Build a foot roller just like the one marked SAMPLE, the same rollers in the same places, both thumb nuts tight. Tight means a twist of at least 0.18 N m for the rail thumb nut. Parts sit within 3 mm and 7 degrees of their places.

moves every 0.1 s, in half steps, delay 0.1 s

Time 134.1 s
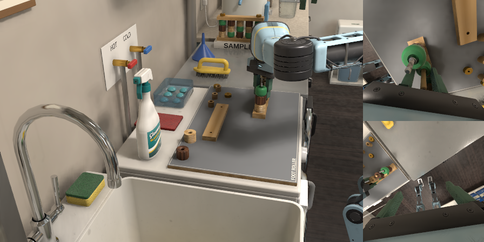C529 R620586629499600500559501580110e677556676 L568651563500600499433501574037e570588486

L500514500
hold
hold
L500500500500500500514
L500500500500500500513
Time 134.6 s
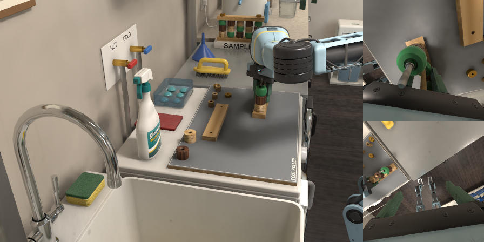C529 R620586629499600500559501580110e677556676 L568653563500600499432500574043e570588486

hold
hold
L500498500
L500480500
L499454498
L496424498500498500500
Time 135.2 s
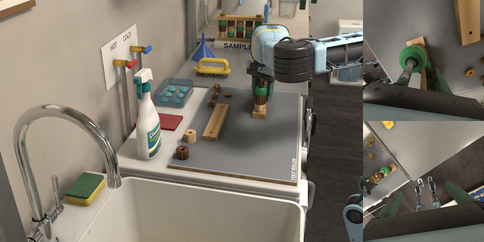C529 R620586629499600500559501580110e677556676 L568648562500600499432500574050e570587486

L493404495500496500500
L491402492500496500500e503458495
L484410487500494500500
L466440474500488500500
L446476459499482498494
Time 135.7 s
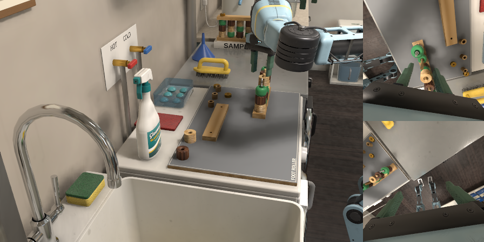C529 R620586629499600500559501580110e677555676 L563624559500600500428500569050e572578482

L432504447499478498500
L421524438500472500500
L419534435500470500500
L419538435498472501500
L420540439498474501500e511506478
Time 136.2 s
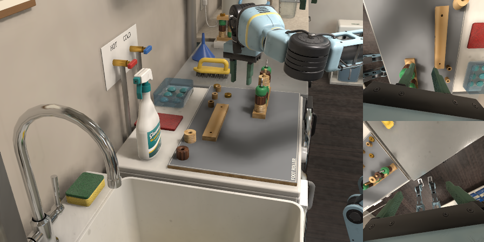C529 R620586629499600500559501580110e677555676 L542630543501600499413501549044e575582473

L420544439500472500500
L421542440501472502500
L421542438500472503500
L421540438498472501500
L423542439500474500500
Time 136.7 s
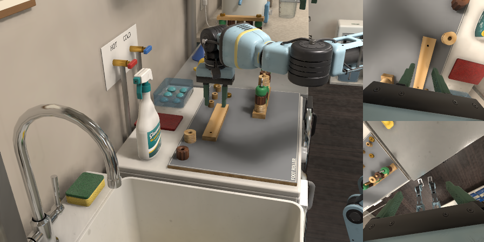C529 R620586629499600500559501580110e677555676 L520642525501600499403501524044e576585472

L425540442500474503500
L431536450500476503500e487506526
L450526463498482501500
L466516476498488501500
L484508490
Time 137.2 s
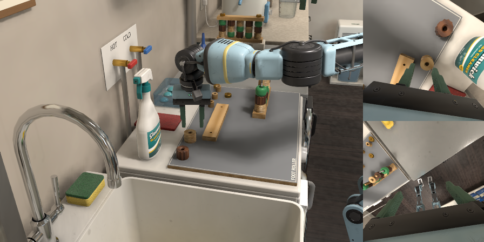C529 R620586629499600500559501580110e677556676 L505650513501600499400501505044e573587479

hold
L498498501501500502500
hold
L500502500
L501516502
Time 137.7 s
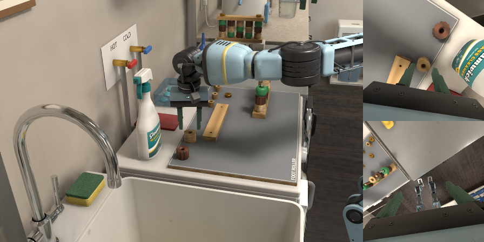C529 R620586629499600500559501580110e677556676 L504651513500600499400500504044e573587479

L500530503
L498532501
L500528500
L500520500
L500512500
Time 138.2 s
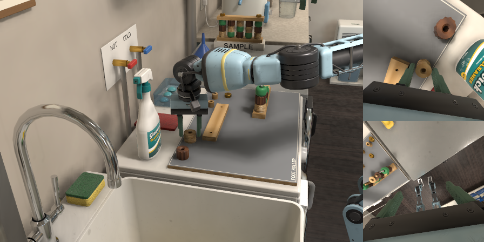C529 R620586629499600500559501580110e676556676 L504658513500600499400500504044e572590480

L500504500
hold
L500500500500500500485
hold
hold
hold
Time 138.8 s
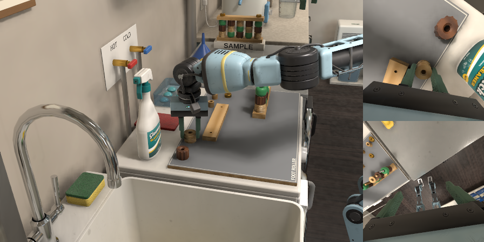C529 R620586629499600500559501580110e677556676 L504659513500600499400500504036e572590480

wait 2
L507480505500502500490
L517462515500506500500
L538452534500514500500
L561452553500522500500
L572456563500526500500e509480480
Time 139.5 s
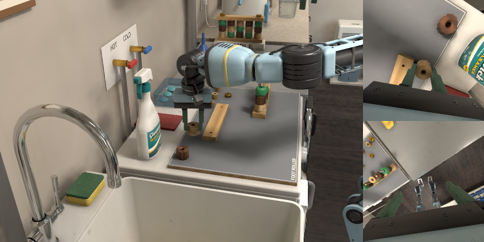C529 R620586629499600500559501580110e676556676 L510651518500600499401500512036e575587475

L577462566499526498500e507482487
L578462568500528497500e502486496
L578464568500528497500
L575460568502528499500
L578464568500528500500
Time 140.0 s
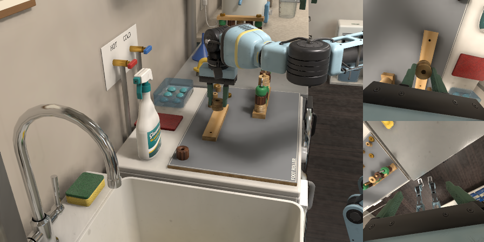C529 R620586629499600500559501580110e677555676 L531640536500600499407500537036e575583474

L578462571500528500500
L577464569500528497500e485486530
L578466568500528497500e483482539
L578468568500528500500e482484545
L574472566500526500500e484486547
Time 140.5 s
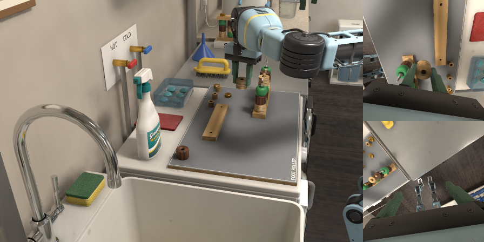C529 R620586629499600500559500580110e677556676 L552630555500600499420500561036e571580482

L568480558499524498500e485488548
L549488545502518499500
L531498529502512499500
L517500515
hold
